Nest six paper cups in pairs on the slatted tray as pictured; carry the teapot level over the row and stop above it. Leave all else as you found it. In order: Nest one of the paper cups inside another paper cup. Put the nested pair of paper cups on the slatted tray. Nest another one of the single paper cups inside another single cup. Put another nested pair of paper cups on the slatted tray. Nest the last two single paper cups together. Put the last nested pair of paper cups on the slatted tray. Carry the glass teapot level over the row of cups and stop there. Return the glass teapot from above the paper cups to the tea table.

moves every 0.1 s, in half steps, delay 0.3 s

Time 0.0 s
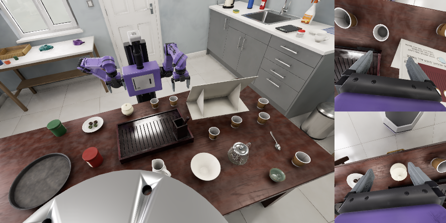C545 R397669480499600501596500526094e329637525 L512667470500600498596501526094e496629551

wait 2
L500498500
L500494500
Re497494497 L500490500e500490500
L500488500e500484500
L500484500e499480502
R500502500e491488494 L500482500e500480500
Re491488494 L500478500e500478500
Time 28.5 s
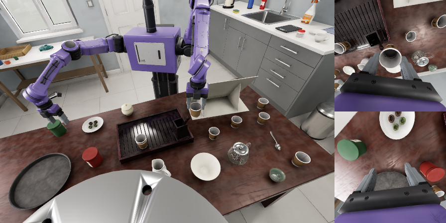C545 R331661399500600501599500488078e349589480 L528639390499600499599501485059e535535459

L591590517500504500500
L577594512500506500500
L560598507
L545596503
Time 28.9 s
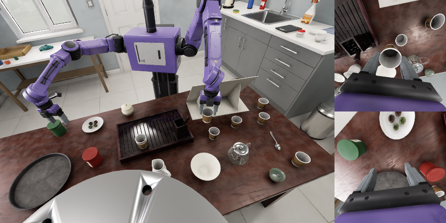C545 R331661399500600501599500488078e349589480 L545654393499600499598501482059e544539454

L525580500499502498500
L513560499
L502534499
hold
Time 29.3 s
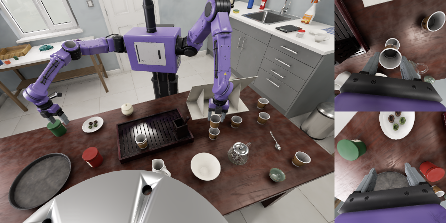C545 R331661399500600501599500488078e349589480 L556670395498600499598501479059e551547446

hold
hold
L502516501
L502534499
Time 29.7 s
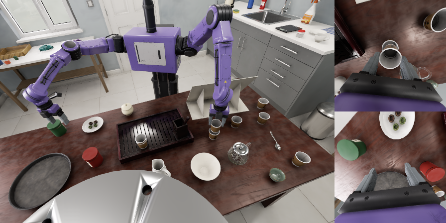C545 R331661399500600501599500488078e349589480 L558678395499600499598500479059e552552441

L501560502
L498574501
L497570505
L497554503500500500513
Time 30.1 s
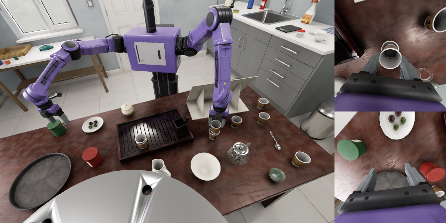C545 R331661399500600501599500488078e349589480 L558681395499600499598500479059e552553440

L501530504
L499514502
hold
L500502500
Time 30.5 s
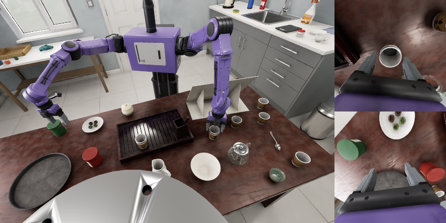C545 R331661399500600501599500488078e349589480 L558692396499600499598500479072e552561433

L500508500
L500516500
L500520500
L500520500
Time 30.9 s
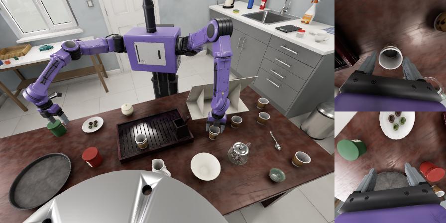C545 R331661399500600501599500488078e349589480 L558693396499600499598500479072e553562432

L502514501
hold
L499502502
L499500502500500500486
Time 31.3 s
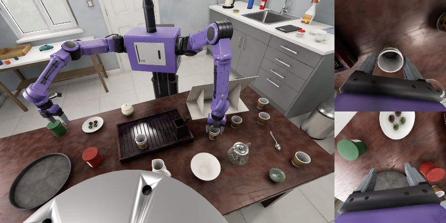C545 R331661399500600501599500488078e349589480 L558697396499600499598500479072e553564431

hold
hold
hold
L500496500
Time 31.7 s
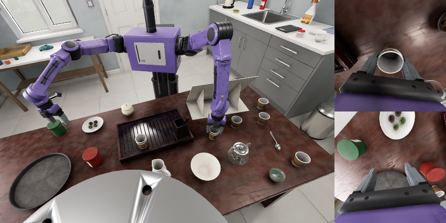C545 R331661399500600501599500488078e349589480 L558697396499600499598500479063e553565431

L500484500
L500464500
L500430500
L499398498
L495378495
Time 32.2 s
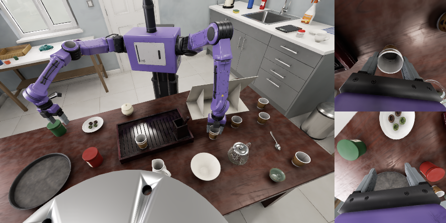C545 R331661399500600501599500488078e349589480 L558696396499600499598500479063e553564431

L490374489
L471388468
L449408443
L427440417e462498486
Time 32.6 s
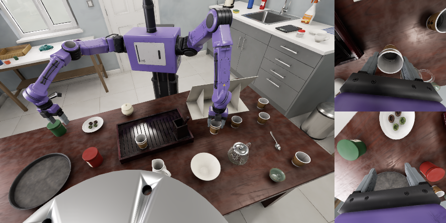C545 R331661399500600501599500488078e349589480 L557680395499600498598500479063e552554438

L414470403e458520462
L407490397e454536447
L405496399e447542443
L396498407e439544447
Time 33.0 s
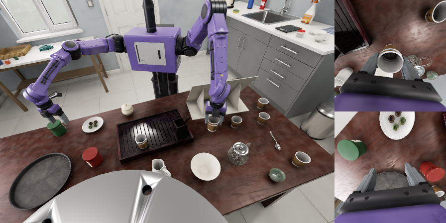C545 R331661399500600501599500488078e349589480 L549665386500600499598500479063e547547444

L389500419
L380502438
L374502459
L369502488
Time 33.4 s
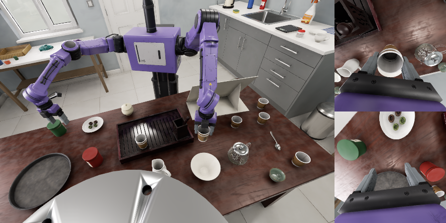C545 R331661399500600501599501488078e349589480 L532664369500600500598500479063e538553435

L364500516
L365496541
L369494559
L374494570
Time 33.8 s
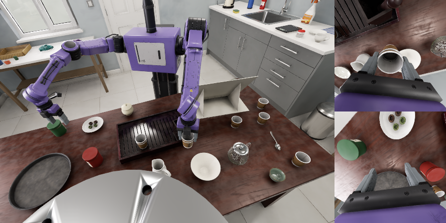C545 R331661399500600501599500488078e349589480 L511665363500600499598500479063e526559430

L377500575
L386516572
L397534560
L420562545
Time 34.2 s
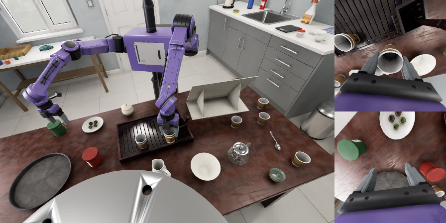C545 R331661399500600501599500488078e349590480 L489664373500600498598500479063e513556433

L442580532
L468578519
L485564509
L497538503
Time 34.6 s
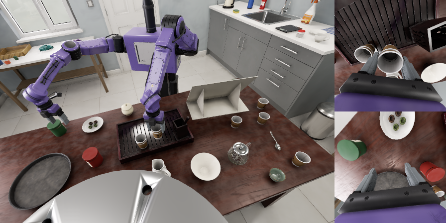C545 R331661399500600501599500488078e349590480 L473670382500600499598500479063e502557437

hold
hold
hold
hold
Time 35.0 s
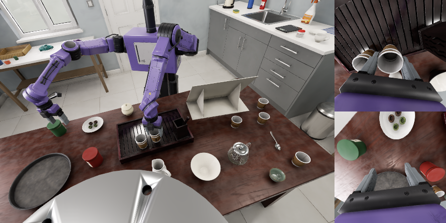C545 R331661399500600501599500488078e349589480 L470680384499600499598500479063e498563434

L502500499500504500500
L504504499500508500500
L506512500500516500500
L506522500500520500500
L506530500500516500500
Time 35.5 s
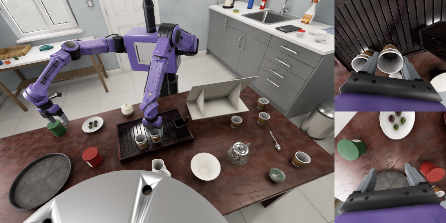C545 R331661399500600501599500488078e349590480 L470681384499600499598500478063e498563434

L504534501500510500515
L502526501
hold
hold
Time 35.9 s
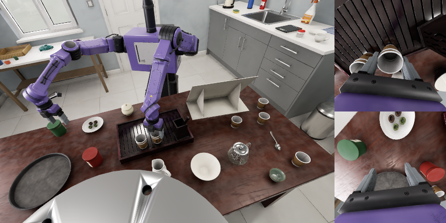C545 R331661399500600501599500488078e349590480 L471684384499600499595500469063e499565433

L500496500
L502482501
L502460501500500500508
L508426500
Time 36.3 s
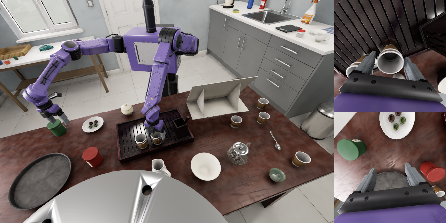C545 R331661399500600501599500488078e349589480 L471687384499600499595500468078e498567431

L519400499500498500500
L550398492
L583418484
L616450476502498501500
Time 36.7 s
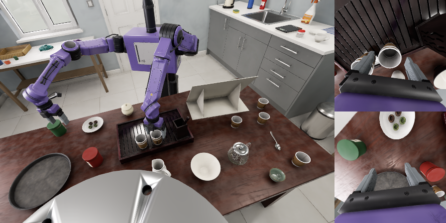C545 R331661399500600501599500488078e349590480 L472679384499600499595500468086e499564433

L633478473502498501500
L643494473
L645502476500498500500
L641502475
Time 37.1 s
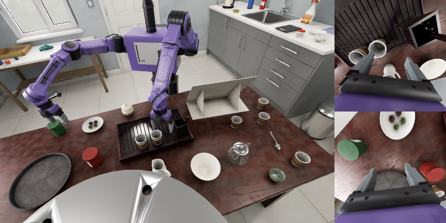C545 R331661399500600501599500488078e349590480 L485666381499600498595501469086e509553437

L639502476501496498500
L637502474
L640500472
L644502478500498500500
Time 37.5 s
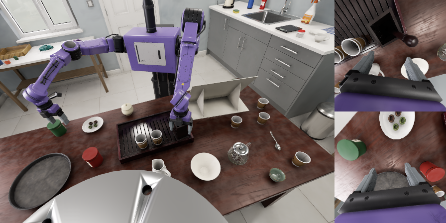C545 R331661399500600501599500488078e349590480 L509666377498600499595501470086e523552435

L647502483
L647502493
L643502500499498498500
L641502508499496498500
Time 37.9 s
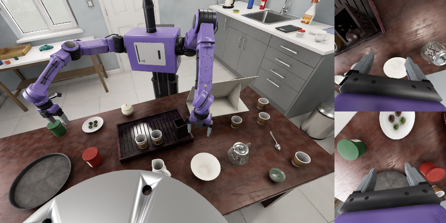C545 R331661399500600501599500488078e349590480 L533666372498600499596501471086e536553434

L639500516
L636500525
L634498533500498500500
L630498546
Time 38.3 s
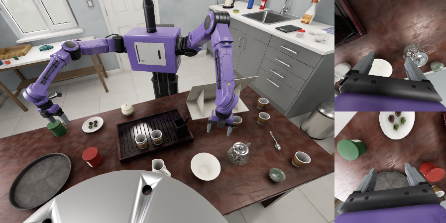C545 R331661399500600501599500488078e349590480 L557667372499600499596501473086e549556436

L629498559
L628498571501498498500
L625498576
L618500578501496498500
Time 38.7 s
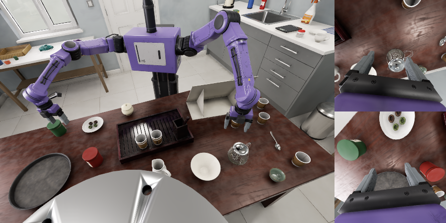C545 R331661399500600501599500488078e349590480 L579666378498600498596501474086e561558441

L614504579e539502541
L611506581e524502525
L614504579e512502511
L615504582502498499500e510508503
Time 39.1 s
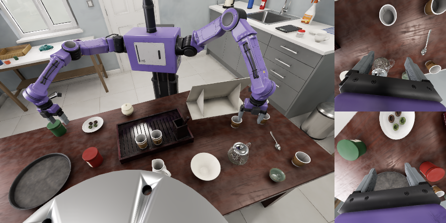C545 R331661399500600501599500488078e349590480 L600666390499600498597501475086e572558450

L617504582e511514499
L617510582500496500500e519526497
L616518580e526536496
L599536571e533548498
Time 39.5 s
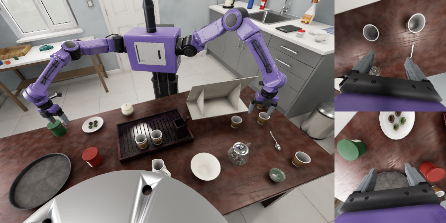C545 R331661399500600501599500488078e349589480 L619667404499600499597501476086e575558453

L579556560501498498500
L553580543
L534594528
L517588513501498498500
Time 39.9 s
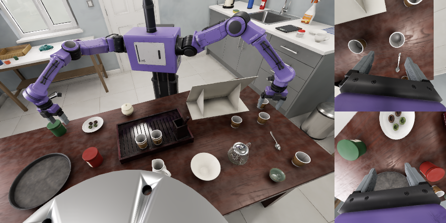C545 R331661399500600501599500488078e349589480 L638671417498600498597501477086e579564453

L507568506
L502540501
hold
hold
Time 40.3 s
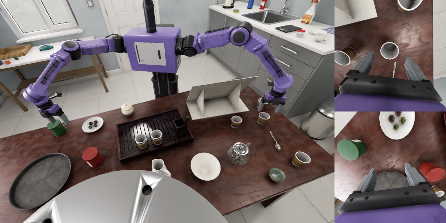C545 R331661399500600501599500488078e349589480 L644685421499600499598501478086e586575453

hold
hold
hold
hold
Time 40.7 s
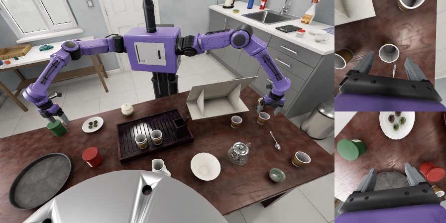C545 R331661399500600501599500488078e349589480 L644689422499600499598501479086e587579453

L498514499
L496530499
L496544501
L496546501
L498532501
hold
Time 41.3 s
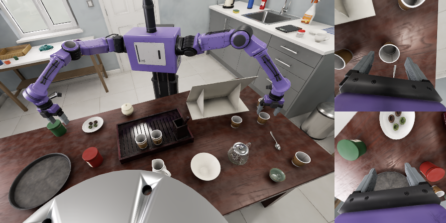C545 R331661399500600501599500488078e349589480 L644691421499600499598500479086e588580453

hold
L498500501500500500472
hold
L500500500
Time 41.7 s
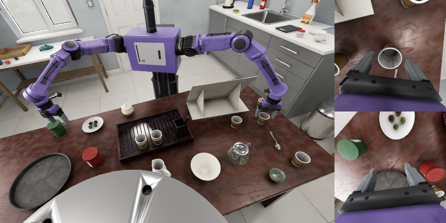C545 R331661399500600501599500488078e349589480 L643697421499600499598501479086e589584453

hold
L500498500
L500484500
L500462500
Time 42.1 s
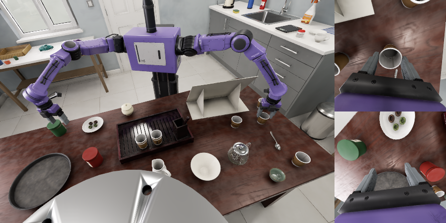C545 R331661399500600501599500488078e349589480 L643697422499600499598500479062e589584453

L500424500500502500500
L498392499500506500500
L484370500500510500500
L463366499500514500500e442394501
